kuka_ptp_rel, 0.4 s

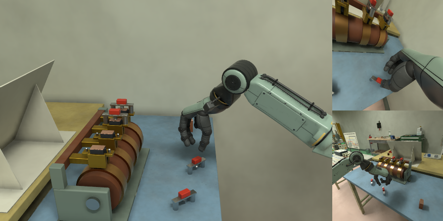R joints 28 2 114 -10 -81 15, 510 -250 896, 0 0 -100, 71 -70 0, 30, tips 20 32 149, 30 81 150, 8 81 150, -13 48 79. Torso joints 699. Base. Camera 528 546 1332, 8 -92 -38, -100 -8 -1

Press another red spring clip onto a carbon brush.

PTP_REL {A1 0.81, A2 -1.25, A3 -1.72, A4 0.79, A5 3.05, A6 -0.74}
GRIP(30.3)
